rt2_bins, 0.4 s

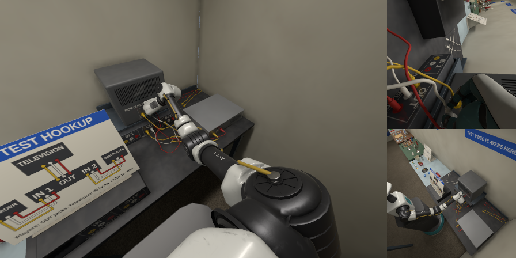R 700 -226 160, 65 1 -76, -2 100 0, 1, tips 16 36 124, 17 57 125, 7 45 63, -10 42 56, -22 42 51. Base. Head -38 45. Camera 68 -54 668, 53 -43 -73, -62 -79 1

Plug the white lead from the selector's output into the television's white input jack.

0 127 128 127 128 128 128 255 128 128 128 128 128 128 128 128 128 128 128 128 128 128 128 128 128 128 128 128
